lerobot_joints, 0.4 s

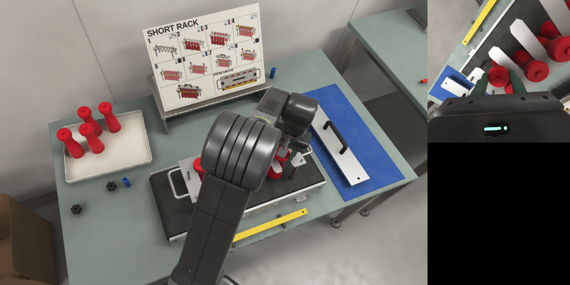R joints 55 44 76 0 61 -3, 319 -491 228, 0 0 -100, 79 61 0, 48. Torso joints 467. Base. Camera 40 -63 1082, 42 -26 -87, -51 -86 1
{"j1.pos": 55.4, "j2.pos": 43.7, "j3.pos": 75.6, "j4.pos": -0.1, "j5.pos": 60.8, "j6.pos": -2.9, "grip.pos": 43, "t1.pos": 466.8, "forward.pos": 0.0, "left.pos": 0.0, "turn_left.pos": 0.0}

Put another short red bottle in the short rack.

{"j1.pos": 55.6, "j2.pos": 43.7, "j3.pos": 75.8, "j4.pos": -0.1, "j5.pos": 60.7, "j6.pos": -3.0, "grip.pos": 58, "t1.pos": 466.8, "forward.pos": 0.0, "left.pos": 0.1, "turn_left.pos": 0.0}
